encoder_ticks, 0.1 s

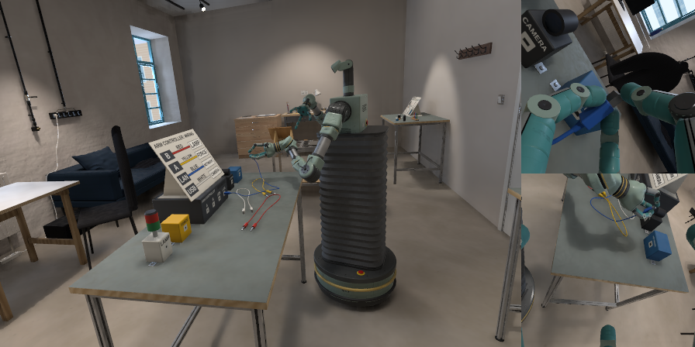R joints 53 43 -22 129 -100 93 -130, 379 -84 340, 3 87 -49, 100 -3 1, 142, tips 0 -82 147, 71 41 147, -71 41 147. L joints 14 36 -24 131 6 -97 -96, 539 342 180, 90 39 -22, 20 7 98, 15, tips 0 22 147, 12 -4 145, -11 -5 145. Torso joints 421. Base. Camera -360 1867 546, 47 -84 -27, -88 -46 -9
2654,2539,1793,3516,905,3104,567,142,0,-82,147,71,41,147,-71,41,147,2208,2459,1773,3543,2115,949,958,15,0,22,147,12,-4,145,-11,-5,145,421,0,0,2048

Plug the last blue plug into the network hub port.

2654,2539,1793,3516,905,3104,567,142,0,-82,147,71,41,147,-71,41,147,2282,2487,1717,3527,2240,1037,888,0,0,20,146,2,-2,140,-2,-2,140,421,0,0,2048
